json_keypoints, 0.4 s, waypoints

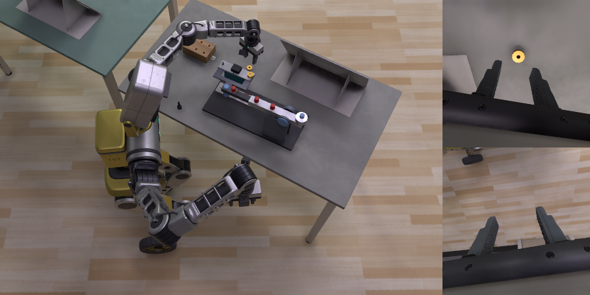R 379 -360 430, 0 0 -100, 100 0 0, 59. L 534 459 100, 0 0 -100, -61 79 0, 45. Base. Camera 276 -843 1826, 4 44 -90, 99 -10 -1
{"right": {"points": [379.0, -359.7, 549.6, 339.7, -359.5, 429.5, 419.1, -359.7, 429.7]}, "left": {"points": [534.2, 458.8, 220.1, 513.8, 484.2, 100.2, 553.5, 433.3, 100.0]}, "base": [0.0, 0.0, 0.000]}

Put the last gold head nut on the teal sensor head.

{"right": {"points": [379.0, -359.8, 549.5, 339.6, -359.6, 429.4, 419.0, -359.8, 429.6]}, "left": {"points": [534.9, 468.5, 164.5, 511.1, 490.8, 44.6, 557.6, 445.9, 44.5]}}
